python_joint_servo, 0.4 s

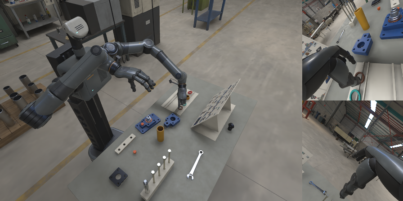R joints 88 80 -44 121 -118 81 -118, 539 -118 1333, 50 1 -86, 86 0 50, 96, tips 17 -13 122, 29 106 123, 6 107 125, -18 107 121. L joints 59 67 -79 76 129 -42 -65, 607 297 855, 0 -4 -100, -45 89 -3, 26, tips 17 -17 124, 26 -75 125, 6 -43 75, -13 -40 67. Torso joints 706. Base. Camera 863 -628 1839, -35 62 -70, 90 44 -6
right.servo_j([1.539, 1.398, -0.767, 2.104, -2.058, 1.409, -2.059])
right.gripper.move(0.096)
right.move_thumb(0.017, -0.013, 0.122)
right.move_index(0.029, 0.106, 0.123)
right.move_middle(0.006, 0.107, 0.125)
right.move_ring(-0.018, 0.107, 0.121)
left.servo_j([1.038, 1.163, -1.386, 1.335, 2.256, -0.738, -1.130])
left.gripper.move(0.026)
left.move_thumb(0.017, -0.017, 0.124)
left.move_index(0.026, -0.075, 0.125)
left.move_middle(0.006, -0.043, 0.075)
left.move_ring(-0.013, -0.040, 0.067)
torso.move(0.706)
base.move(0.000, 0.000, 0.000)

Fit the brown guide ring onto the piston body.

right.servo_j([1.539, 1.397, -0.768, 2.104, -2.058, 1.411, -2.060])
left.servo_j([1.030, 1.155, -1.376, 1.303, 2.269, -0.739, -1.174])
left.move_middle(0.006, -0.043, 0.074)
left.move_ring(-0.013, -0.040, 0.066)
